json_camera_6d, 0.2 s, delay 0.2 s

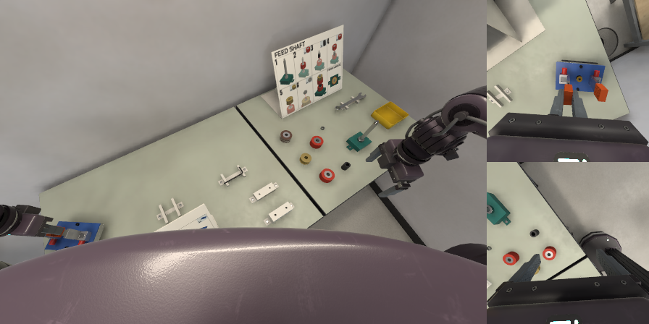R 418 43 587, 0 48 87, 1 87 -48, 110. L -549 198 544, 0 47 88, -100 -5 3, 14. Base. Camera 727, 0 -48 -88
{"right": {"position": [0.418, 0.043, 0.587], "rotation": [1.000, -0.006, 0.005, 0.007, 0.875, -0.485], "gripper": 0.110}, "left": {"position": [-0.549, 0.198, 0.544], "rotation": [-0.056, 0.881, -0.470, -0.998, -0.051, 0.025], "gripper": 0.014}, "base": [0.000, 0.000, 0.000]}

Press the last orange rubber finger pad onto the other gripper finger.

{"right": {"position": [0.418, 0.043, 0.587], "rotation": [1.000, -0.006, 0.004, 0.007, 0.874, -0.485], "gripper": 0.110}, "left": {"position": [-0.548, 0.198, 0.545], "rotation": [-0.057, 0.881, -0.470, -0.998, -0.051, 0.025], "gripper": 0.000}, "base": [0.000, 0.000, 0.000]}
